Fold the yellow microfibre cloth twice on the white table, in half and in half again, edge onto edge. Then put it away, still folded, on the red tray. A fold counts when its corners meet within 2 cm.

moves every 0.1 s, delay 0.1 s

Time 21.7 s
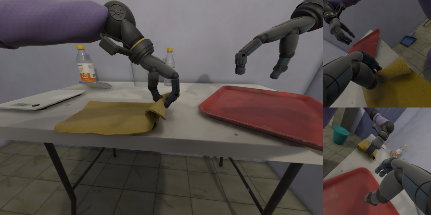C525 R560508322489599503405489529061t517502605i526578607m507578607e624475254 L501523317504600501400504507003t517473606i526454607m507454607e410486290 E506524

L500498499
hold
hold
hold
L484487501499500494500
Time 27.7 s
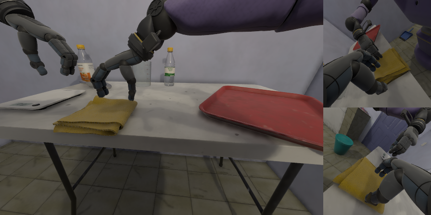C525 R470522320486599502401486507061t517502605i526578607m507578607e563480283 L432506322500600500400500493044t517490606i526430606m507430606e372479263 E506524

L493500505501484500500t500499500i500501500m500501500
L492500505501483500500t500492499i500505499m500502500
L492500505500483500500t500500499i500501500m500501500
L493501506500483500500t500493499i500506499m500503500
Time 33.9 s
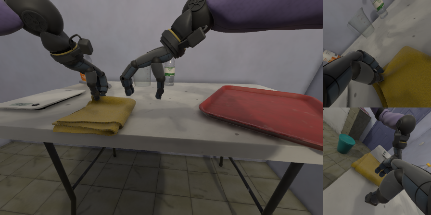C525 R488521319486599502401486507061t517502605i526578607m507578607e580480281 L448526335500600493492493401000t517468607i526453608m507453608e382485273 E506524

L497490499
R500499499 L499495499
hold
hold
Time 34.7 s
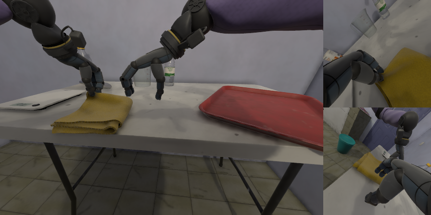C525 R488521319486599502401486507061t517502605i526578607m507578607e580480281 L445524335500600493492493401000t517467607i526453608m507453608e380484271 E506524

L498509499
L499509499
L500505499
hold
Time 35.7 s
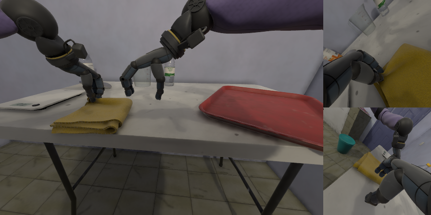C525 R488521319486599502401486507061t517502605i526578607m507578607e580480281 L444528335500600493492493401000t517467607i526452607m507452607e379486270 E506524

L501497502t499517499i500485500m500486500
L501497502t499518499i500487500m500486500
L501498502t500508500i500494500m500494500
L501498501t500502500i500499500m500499500
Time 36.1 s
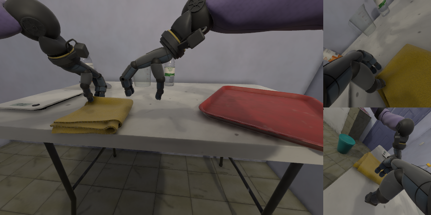C525 R488521319486599502401486507061t517502605i526578607m507578607e580480281 L444528337500600493492493401031t516483605i526437606m507437606e380486271 E506524

L501497501
L500495502
L500485502t500499500
L498474501
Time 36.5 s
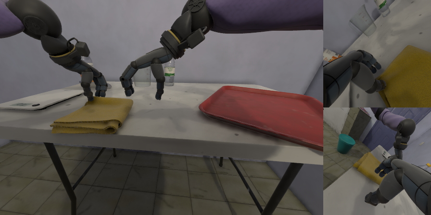C525 R488521319486599502401486507061t517502605i526578607m507578607e580480281 L444527338500600493492493401031t516483605i526437607m507437607e381486271 E506524

L490470498501502500500
R499499498 L480472495501505500500
R488499499 L472479492501510500500
R476500500500499500500e476500505 L466485490502514500500
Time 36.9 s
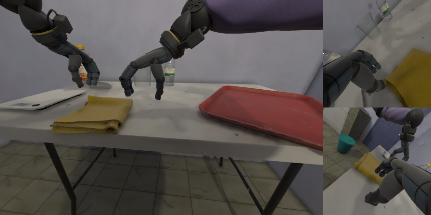C525 R487521319486599502401486507061t517502605i526578607m507578607e580480281 L438515337500600495486495401030t516483605i526437607m507437607e377481269 E506524

R468500500500498500500e468500505 L460488489503516499500e475491467
R467500500500498500500e465502503 L457488488503516499500e478490465
R471500499500498501500e468503502 L459488489503514499500
R478500499 L466490490502512500500
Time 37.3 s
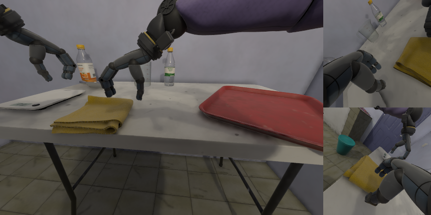C525 R474522320486599501401486505061t517502605i526578607m507578607e568480283 L420510333500600499464499407030t516483605i526437607m507437607e367477254 E506524

R488500500 L481493494501507500500
hold
hold
hold
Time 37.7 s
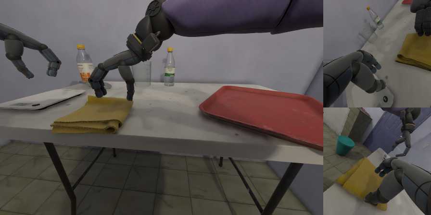C525 R469522320485599501401485504061t517502605i526578607m507578607e561480283 L413508331500600500456501410030t516483605i526437607m507437607e363476247 E506524

L513501501499495501500
L526504504499489501500
L534505506498485501500
L535506505498483500500
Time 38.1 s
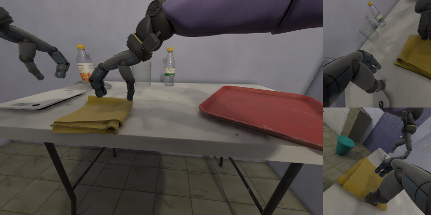C525 R469522320485599501401485504061t517502605i526578607m507578607e561480283 L420510332500600499466499406030t516483605i526437607m507437607e365477251 E506524

L535506505498483500500
L534506505498483501500e523505532
L531507504498484501500e523503530
L528510503498486500500
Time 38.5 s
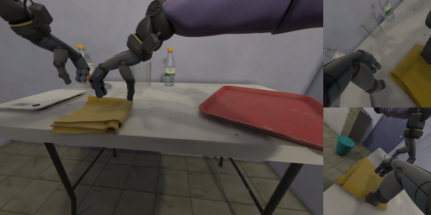C525 R469522320485599501401485504061t517502605i526578607m507578607e561480283 L435514335500600495491495401030t516483605i526437607m507437607e373480264 E506524

L523522502499492500500
L518531500
R500498498 L511530499
L505522499
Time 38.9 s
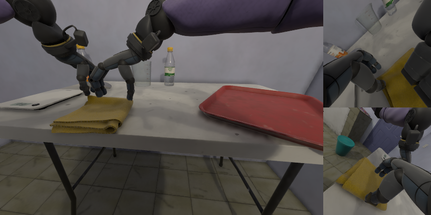C525 R469522320485599501401485504061t517502605i526578607m507578607e561480283 L444524336500600494501494400030t516483605i526437607m507437607e380483272 E506524

L502511498
hold
L500498499
hold
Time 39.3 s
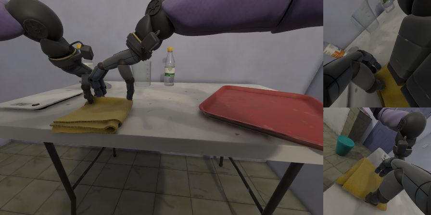C525 R469522320485599501401485504061t517502605i526578607m507578607e561480283 L444529336500600494501494400030t516483605i526437607m507437607e381486272 E506524

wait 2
L501499499t500495500i500505500m500505500
L501499498
L501499497i500505500m500505500
Lt500496500i500505500m500505500
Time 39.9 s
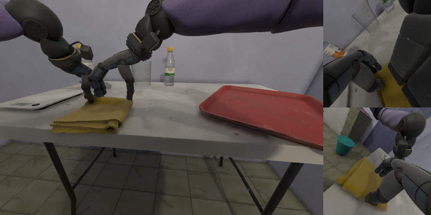C525 R469522320485599501401485504061t517502605i526578607m507578607e561480283 L444529336500600494501494400023t517480605i526440607m507440607e381486272 E506524

L501498497i500505500m500505500
Lt500497500i500505500m500505500
L500499497t500496500i500505500m500505500
Lt500496500i500505500m500505500
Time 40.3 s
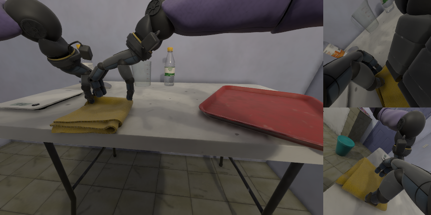C525 R469522320485599501401485504061t517502605i526578607m507578607e561480283 L444529335500600494501494400014t517476605i526446607m507446607e381486271 E506524

L501498498t500496500i500505500m500505500
L501498497t500496500i500505500m500505500
Lt500495500i500505500m500505500
Lt500495500i500506500m500506500
